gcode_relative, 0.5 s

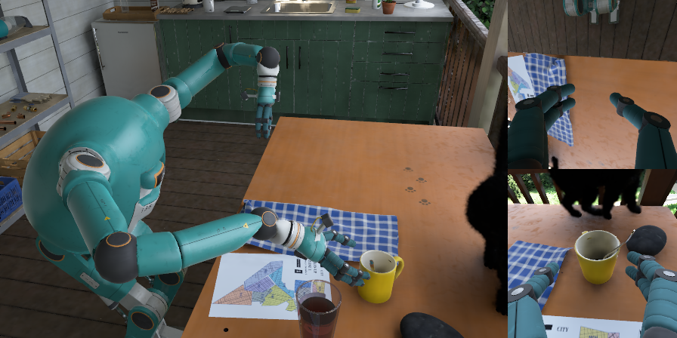R 752 -228 95, 85 21 -48, 24 -97 -1, 99, tips 0 -58 146, 12 58 147, -12 57 147. L 442 236 170, 0 -35 -94, 1 94 -35, 50, tips 0 34 146, 12 -33 147, -12 -33 147. Camera 736 -1013 783, -22 83 -50, 97 24 -4

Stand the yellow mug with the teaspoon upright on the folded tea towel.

T1 G91 G1 X5.9 Y-2.1 Z-4.2 A0.5 B-0.3 C0.0 S101.6
T2 G91 G1 X0.0 Y0.0 Z0.0 A0.0 B0.0 C0.0 S50.1
